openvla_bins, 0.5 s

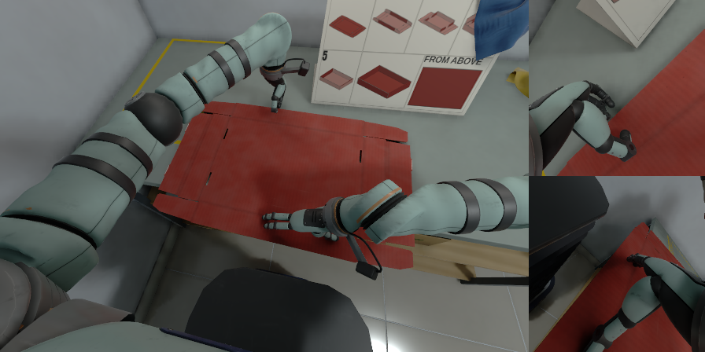R 82 124 451, 7 46 89, -97 -18 17, 81, tips 13 -32 89, 22 117 85, 3 125 88. L 37 -189 589, -7 83 55, -22 53 -82, 27, tips 13 -12 91, 13 -67 91, 5 -37 62. Base. Head 12 48. Camera 1236, -5 -46 -89

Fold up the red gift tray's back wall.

128 128 129 128 128 128 254 128 128 128 128 128 128 129 125 132 127 133 128 128 130 127 87 128 128 128 128 128 128 128 128 128 128 128 128 128 128
